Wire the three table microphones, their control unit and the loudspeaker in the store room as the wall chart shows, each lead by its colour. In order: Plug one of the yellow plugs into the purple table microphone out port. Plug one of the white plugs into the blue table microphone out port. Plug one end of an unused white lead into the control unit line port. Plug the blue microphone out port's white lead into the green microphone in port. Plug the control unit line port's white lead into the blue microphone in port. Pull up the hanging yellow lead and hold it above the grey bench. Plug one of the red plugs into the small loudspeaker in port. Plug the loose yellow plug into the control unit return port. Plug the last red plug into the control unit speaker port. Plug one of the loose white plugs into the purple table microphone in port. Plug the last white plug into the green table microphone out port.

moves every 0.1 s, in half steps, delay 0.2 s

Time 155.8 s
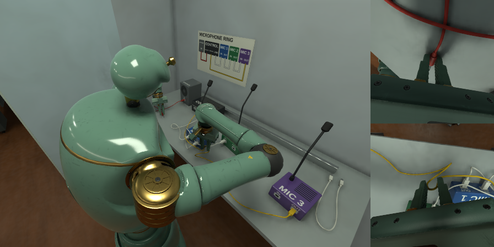C537 R520649397505600505416502554022e555595331 L454675511516591462592499539013e405588483

L500500500
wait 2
R500462473497510503500 L522480497502496500500
R502428446493520506500 L543462492506490501500
R515424426495526505500 L551460490515484501500
R530438417495530503500e522442419 L556470493518478500500
R543458414495532503500e519462407 L558480494520474499500
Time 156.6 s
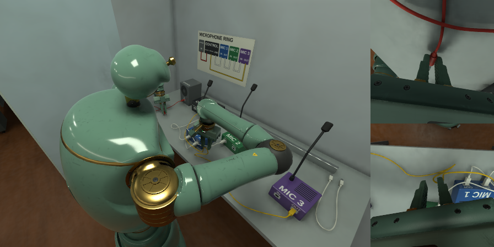C537 R520640390503600502421501562022e557587327 L460670510518593467590498543013e404586483

R553474411497532503500e514476396 L554486495518468500500
R556488407497532503500e507488391 L534490496504440507500
R556494405496532501500 L512494497485410516500
R553496403498530500500 L500498500477398518500
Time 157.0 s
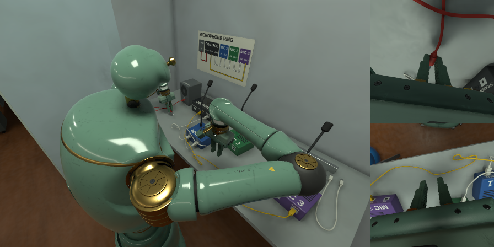C537 R531632372502600500438501578022e561578307 L471666509522596484578492562013e403582482

R551496402498528500500 L500500500476396518500e498508500
R544498399498528500500 L500498500476394518500
R535498397498530500500 L504496499479400517500
R529498397498530500500e455512389 L522496497494428508500
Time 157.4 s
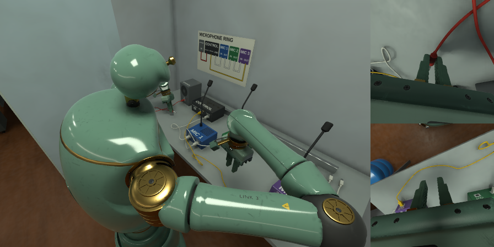C537 R541631354500600499454501589022e559578282 L471666511522596485523510597013e403582482

R527496395498530499500 L548490495510456500500
R526496393500530498500 L560488494518470496500
R524494392500528500500 L561490496519472493500
R524498392498528500500 L561494496520474491500
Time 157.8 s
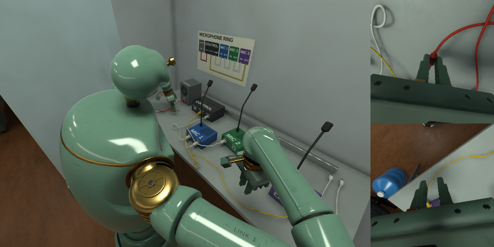C537 R549631329500600499477501597022e550580259 L477665511523597494466514593013e403583482

R526500399498526500500 L561494496520474491500
R518500436498516500500 L563498497518472490500
R507498476 L564504499518474488500
R501498496498502499500 L560516502516478490500
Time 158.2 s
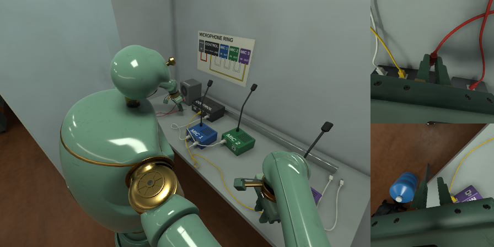C537 R553630310500600500494500600022e533583239 L487664510527596511450504587013e406587483

L552522504510484491500
L531514501507492494500
hold
L500500500
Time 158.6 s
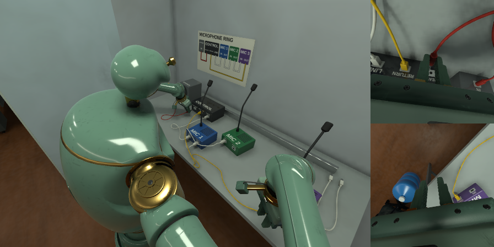C537 R554630307500600499497501600022e531584237 L501667510532591526437500577013e413598485

hold
L500502502498498500500
R500500500 L500504516
L501504531500496500500
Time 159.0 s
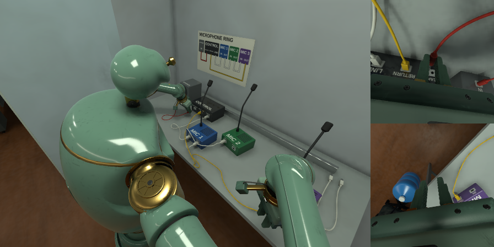C537 R554630307500600499497501600022e531584238 L501667510532591527436499577013e414599485

L504502526
L506500515
L508500508500500500500
L510500506
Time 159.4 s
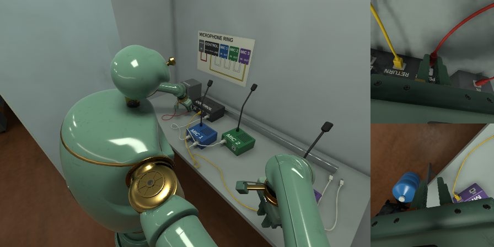C537 R554630307500600499497501600022e531584238 L502668515531591528435499576013e416601485

L513500511
L518498514
L525500521
L525502521
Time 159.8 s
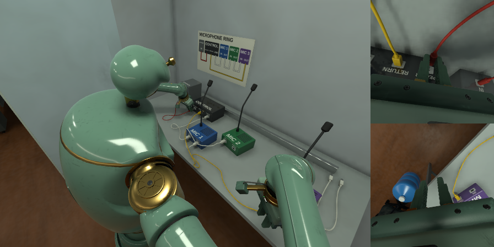C537 R554630307500600499497501600022e531584238 L504668517531591527435500576013e418603485

L521500518
L521502518
L518504516
L513506513
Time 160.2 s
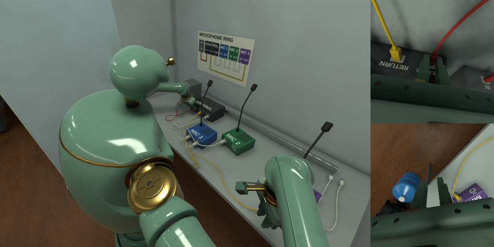C537 R554630307500600499497501600022e531584238 L508668520531591527435500576013e422606485

hold
hold
L506504509
L503504505
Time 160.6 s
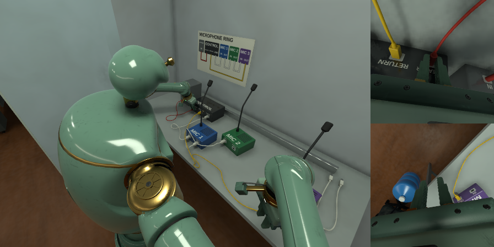C537 R554630306500600499497501600022e531584238 L509668521531591527435499576013e424608485

L500502502
L500502500
L500500500
hold
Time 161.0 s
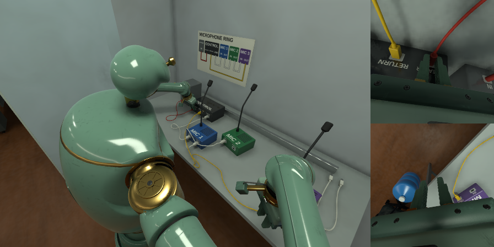C537 R554630307500600499497501600022e531584238 L509668520531591527435499576013e423607485

hold
L500500500500500500515
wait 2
L500500500
L493478496
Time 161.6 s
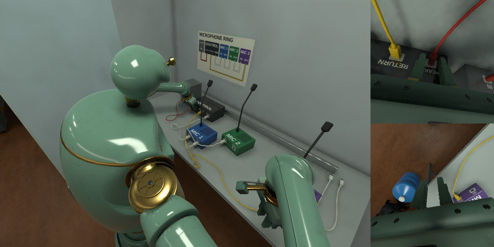C537 R554630307500600499497501600022e531584238 L509668521531591527435499576028e423607485

L481440488497500503500
L469410481496500507500
L464404471492500510500
L463408464489500513500
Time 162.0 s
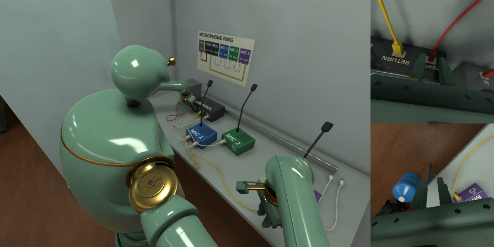C537 R554630307500600499497501600022e531584238 L507662520530592527435500576028e421604486

L461412456489500513500
L458416446489500513500
L459418438489500513500
L459428430489502513500
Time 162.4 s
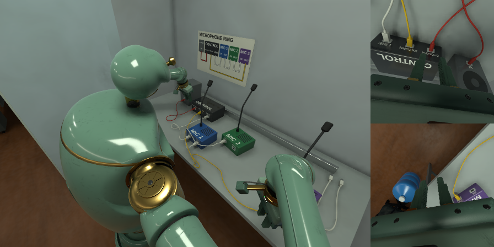C537 R554630307500600499497501600022e531584238 L500642512523595521435499576028e416594486

L459438421489502515500
L458452411489500515500
L459468405489500513500
L464486400489500513500
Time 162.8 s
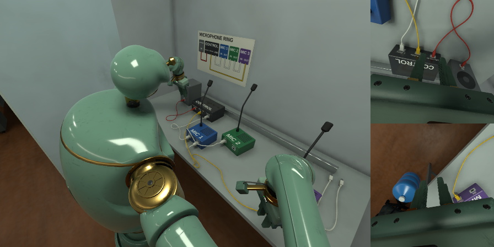C537 R554630307500600499497501600022e531584238 L491627497515598514435499576028e412589485

L473500393487500515500
L483520395487500515500
L497542402489500513500
L503542427490500511500
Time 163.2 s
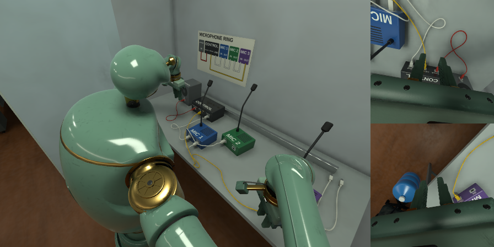C537 R554630307500600499497501600022e531584238 L484623479507599508435499576028e413588486

L502522465
hold
L498498499
hold
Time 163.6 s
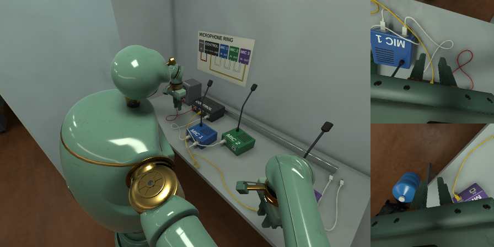C537 R554630307500600499497501600022e531584238 L484630461498600501435498576028e420593487

B500498502
B500493508
B500486517
B499478525
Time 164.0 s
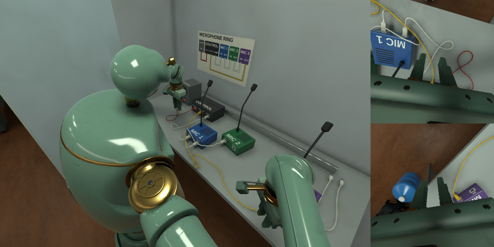C537 R554630307500600499497501600022e531584238 L484630461498600500435499576028e420593487

B499471534
B500465542
B500459549
B500453555
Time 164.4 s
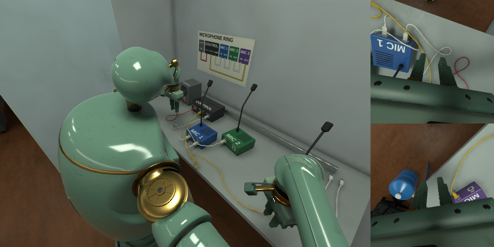C537 R560630307500600499490502599022e542584236 L479630456498600500430499571028e414593477

B501449560
B501446564
B501443567
B501442568
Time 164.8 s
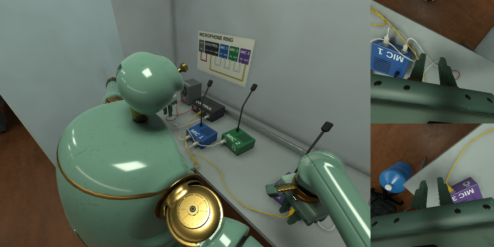C537 R574630310501600499474501596022e568584237 L469630443499600500419499559028e402593453

B501442569
B501443567
B501445564
B501448561
